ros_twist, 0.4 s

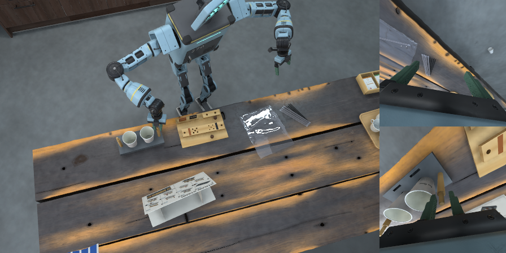R 386 -502 914, 20 -15 -97, 58 81 -1, 30. L 445 404 996, 33 9 -94, -26 96 -1, 110. Base. Camera 1168 -718 2741, -35 20 -92, 50 87 0

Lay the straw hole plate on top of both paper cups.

right_twist: {linear: {x: 0.000, y: 0.002, z: 0.023}, angular: {x: 0.01, y: 0.03, z: 0.13}}
right_gripper: {position: 0.030}
left_twist: {linear: {x: 0.000, y: 0.000, z: 0.000}, angular: {x: 0.00, y: 0.00, z: 0.00}}
left_gripper: {position: 0.110}
cmd_vel: {linear: {x: 0.000, y: 0.000}, angular: {z: 0.000}}
